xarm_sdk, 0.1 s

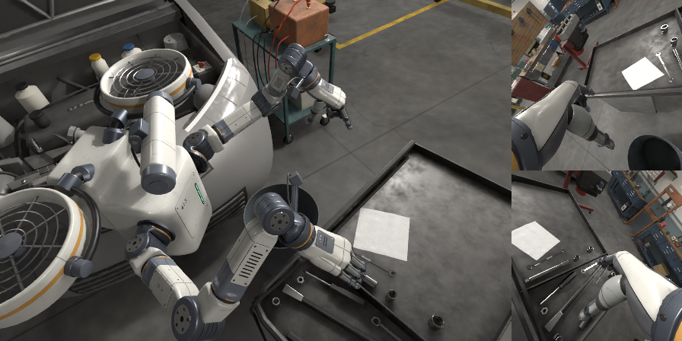R 513 -139 1076, 0 0 -100, 100 0 0, 96, tips 15 -12 123, 21 106 124, 4 106 125, -13 107 122, -28 104 102. L 461 271 1102, 0 0 -100, -100 0 0, 71, tips 15 12 123, 15 -105 124, 6 -44 76, -10 -40 67, -21 -39 62. Camera 512 -434 1744, -26 59 -76, 96 26 -12
right.set_servo_cartesian([512.6, -138.6, 1075.9, -180.0, 0.0, 90.0])
right.set_gripper_position(850)
right.move_thumb(14.9, -11.9, 123.1)
right.move_index(21.1, 105.6, 124.3)
right.move_middle(3.9, 106.2, 125.3)
right.move_ring(-12.6, 106.7, 121.6)
right.move_little(-28.2, 104.3, 102.2)
left.set_servo_cartesian([461.4, 271.0, 1102.4, 180.0, 0.0, -89.9])
left.set_gripper_position(631)
left.move_thumb(15.2, 12.0, 123.1)
left.move_index(15.5, -105.0, 124.0)
left.move_middle(6.4, -43.6, 76.4)
left.move_ring(-10.0, -39.7, 67.5)
left.move_little(-21.3, -38.8, 62.4)

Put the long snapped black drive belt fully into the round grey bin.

right.set_servo_cartesian([515.3, -141.8, 1077.9, -179.9, 0.0, 90.0])
left.set_servo_cartesian([461.1, 253.6, 1096.4, 179.1, 1.8, -92.0])
left.set_gripper_position(487)
left.move_thumb(15.2, 0.0, 124.1)
left.move_index(14.6, -94.3, 124.9)
left.move_middle(6.1, -43.9, 74.7)
left.move_ring(-10.2, -39.8, 66.2)
left.move_little(-21.1, -39.0, 59.9)
